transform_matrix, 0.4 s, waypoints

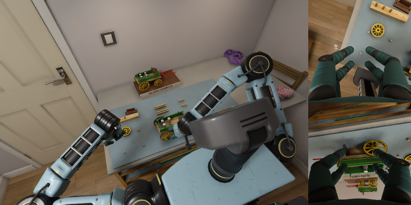R 328 -16 941, 39 -5 -92, 14 99 1, 56, tips 19 -36 131, 19 36 131, -19 37 131, -19 -36 131. L 402 300 985, 32 11 -94, 34 -94 0, 23, tips 19 20 131, 19 -20 131, -19 -20 131, -19 20 131. Base. Camera -38 188 1629, 66 -16 -74, -33 -94 -8
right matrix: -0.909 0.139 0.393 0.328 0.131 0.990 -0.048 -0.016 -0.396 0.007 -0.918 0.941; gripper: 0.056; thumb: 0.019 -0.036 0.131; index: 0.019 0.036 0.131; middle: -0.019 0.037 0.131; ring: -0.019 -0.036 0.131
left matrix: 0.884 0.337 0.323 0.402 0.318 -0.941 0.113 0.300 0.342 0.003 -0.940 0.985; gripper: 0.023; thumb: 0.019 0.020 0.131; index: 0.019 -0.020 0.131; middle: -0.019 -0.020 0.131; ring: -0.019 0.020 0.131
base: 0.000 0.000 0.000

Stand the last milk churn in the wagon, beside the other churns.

right matrix: -0.748 0.652 0.123 0.338 0.644 0.758 -0.102 -0.154 -0.160 0.002 -0.987 0.945; gripper: 0.023; thumb: 0.019 -0.018 0.128; index: 0.019 0.013 0.127; middle: -0.019 0.015 0.127; ring: -0.019 -0.014 0.127
left matrix: 0.884 0.338 0.323 0.402 0.317 -0.941 0.115 0.299 0.342 0.001 -0.940 0.985; gripper: 0.024; thumb: 0.019 0.020 0.132
